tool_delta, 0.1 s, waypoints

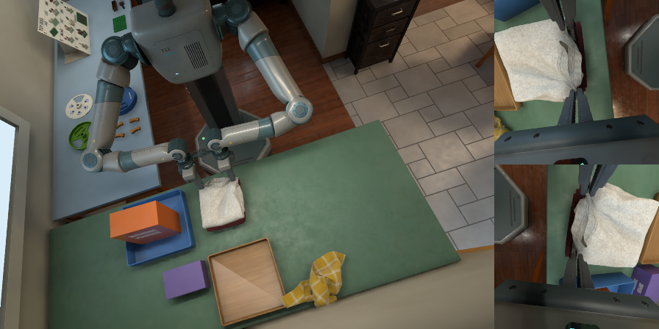R -405 1163 388, 7 96 -29, 22 -29 -93, 4. L -256 1164 421, 7 96 -28, -22 29 93, 6. Base. Camera 1244, -15 91 38, 99 16 0

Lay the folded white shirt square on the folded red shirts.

R498502492501501500496 L500498492499500499499 B500500500
